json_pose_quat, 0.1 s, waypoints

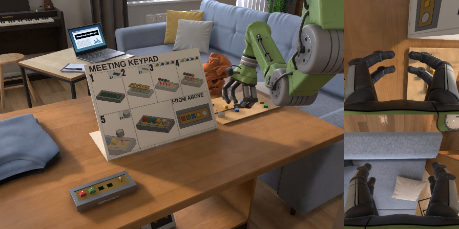R 388 -734 208, 0 0 -100, 0 100 0, 126, tips 18 -74 147, 18 74 147, -18 74 147, -18 -74 147. L 379 108 87, 1 26 -97, 100 -2 0, 26, tips 18 21 131, 18 -21 131, -18 -21 131, -18 21 131. Base. Camera -362 841 574, 75 -48 -46, -53 -85 1
{"right": {"position": [0.388, -0.734, 0.208], "rotation": [0.001, 0.000, -1.000, -0.001], "gripper": 0.126, "thumb": [0.018, -0.074, 0.147], "index": [0.018, 0.074, 0.147], "middle": [-0.018, 0.074, 0.147], "ring": [-0.018, -0.074, 0.147]}, "left": {"position": [0.379, 0.108, 0.087], "rotation": [0.089, -0.709, -0.693, -0.093], "gripper": 0.026, "thumb": [0.018, 0.021, 0.131], "index": [0.018, -0.021, 0.131], "middle": [-0.018, -0.021, 0.131], "ring": [-0.018, 0.021, 0.131]}, "base": [0.000, 0.000, 0.000]}

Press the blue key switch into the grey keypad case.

{"right": {"position": [0.388, -0.733, 0.208], "rotation": [0.000, 0.000, -1.000, -0.001]}, "left": {"position": [0.392, 0.082, 0.087], "rotation": [0.076, -0.711, -0.695, -0.079], "gripper": 0.025, "thumb": [0.018, 0.020, 0.131], "index": [0.018, -0.020, 0.131], "middle": [-0.018, -0.020, 0.131]}}
